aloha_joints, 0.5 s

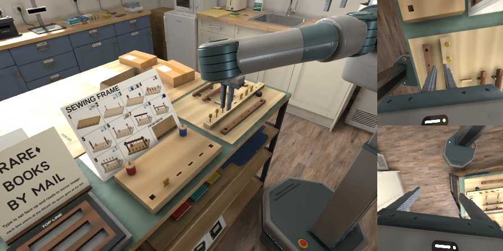R joints 113 56 -79 124 -62 107 -107, 438 -278 430, 0 0 -100, 0 100 0, 128. L joints 82 80 -102 131 76 -76 -20, 402 416 101, 0 0 -100, 96 29 0, 21. Torso joints 815. Base. Camera -259 1015 679, 67 -41 -62, -53 -85 -2
[1.434, 1.391, -1.776, 2.280, 1.322, -1.327, -0.351, 0.16, 1.965, 0.972, -1.378, 2.156, -1.083, 1.864, -1.862, 1.00, 0.815, 0.000, 0.000, 0.000]

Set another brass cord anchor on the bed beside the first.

[1.436, 1.021, -1.759, 2.224, 1.322, -1.368, -0.039, 0.16, 1.968, 0.972, -1.376, 2.155, -1.079, 1.866, -1.861, 1.00, 0.813, 0.000, 0.000, 0.000]
